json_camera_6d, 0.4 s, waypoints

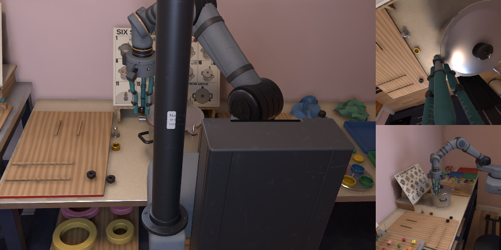R -155 -57 1333, -7 84 55, 89 -19 41, 28. Base. Camera 864, 7 -84 -54
{"arm": {"position": [-0.155, -0.057, 1.333], "rotation": [-0.446, -0.515, 0.733, 0.893, -0.195, 0.406], "gripper": 0.028}, "base": [0.000, 0.000, 0.000]}

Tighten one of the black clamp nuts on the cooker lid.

{"arm": {"position": [-0.155, -0.057, 1.333], "rotation": [-0.213, -0.546, 0.811, 0.975, -0.059, 0.216], "gripper": 0.000}, "base": [0.000, 0.000, 0.000]}
